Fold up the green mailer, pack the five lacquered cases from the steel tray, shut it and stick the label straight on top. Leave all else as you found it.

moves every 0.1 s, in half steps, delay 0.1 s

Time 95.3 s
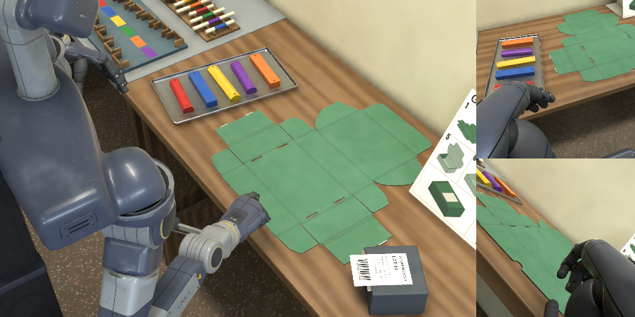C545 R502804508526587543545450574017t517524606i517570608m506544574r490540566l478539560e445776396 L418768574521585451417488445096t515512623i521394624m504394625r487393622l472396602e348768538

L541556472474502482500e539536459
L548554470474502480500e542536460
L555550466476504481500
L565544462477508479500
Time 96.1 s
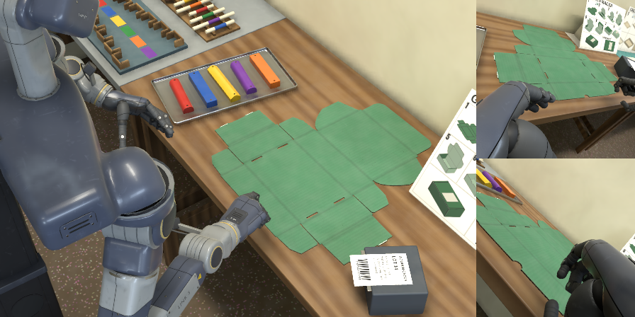C545 R503804508526587543545450574017t517524606i517570608m506544574r490540566l478539560e445776396 L443786559535553423410495456096t515512623i521394624m504394625r487393622l472396602e368783522

L597506457492514477500e569524490
L601498458494516476500e571520497
L601488458498518477500e571516506
L601482460504518478500e570514511
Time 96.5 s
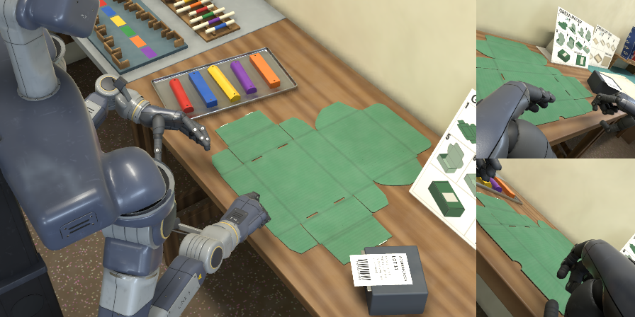C545 R503804508526587543545450574017t517524606i517570608m506544574r490540566l478539560e445776396 L467787547533540414406511469096t515512623i521394624m504394625r487393622l472396602e384789520

L598476463508518479500
L593470466512518479500
L588466467516518480500e564502531
L583466470519518483500e560498538
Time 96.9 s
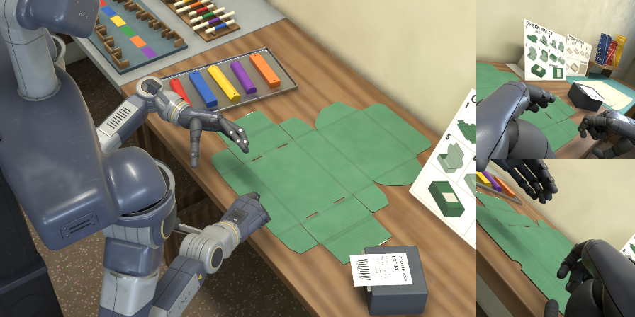C545 R503804508526587543545450574017t517524606i517570608m506544574r490540566l478539560e445776396 L488782539526541413405528484096t515512623i521394624m504394625r487393622l472396602e400791524

L577470476523518484500e558494545
L569472476527518487500e555492547
L563476482530514490500e549488549
L556480487532514490500e544484552
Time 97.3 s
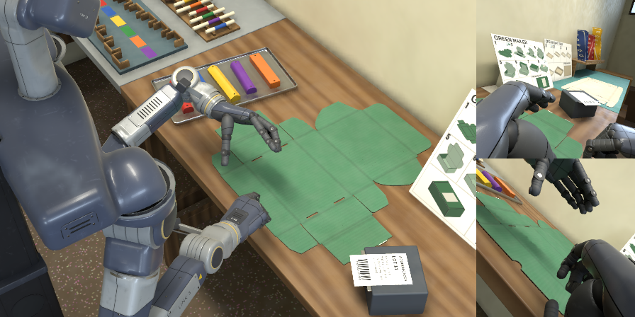C545 R503804508526587543545450574017t517524606i517570608m506544574r490540566l478539560e445776396 L503777534520552417408538501096t515512623i521394624m504394625r487393622l472396602e414790533

L549488495534514491500e539480555
L543496502535512493500e534480557
L538500506535510495500e529478558
L530506513536510498500e525474557
